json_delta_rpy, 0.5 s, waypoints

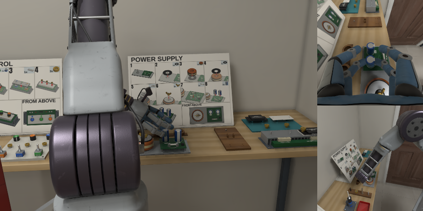R 824 181 70, 46 -68 -57, -82 -57 1, 40, tips 18 -28 147, 18 28 146, -18 17 145, -18 -16 145. Base. Camera -15 -300 476, 81 49 -32, 51 -86 -2

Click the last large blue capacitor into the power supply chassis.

{"arm": {"position": {"x": 0.4, "y": -1.3, "z": 1.0}, "rotation": {"roll": -0.3, "pitch": -0.5, "yaw": 0.0}, "middle": {"middle_x": 0.0, "middle_y": -33.5, "middle_z": -17.6}, "ring": {"ring_x": 0.0, "ring_y": 33.0, "ring_z": -18.5}}, "base": {"forward": -0.2, "left": -0.1, "turn_left": 0.0}}
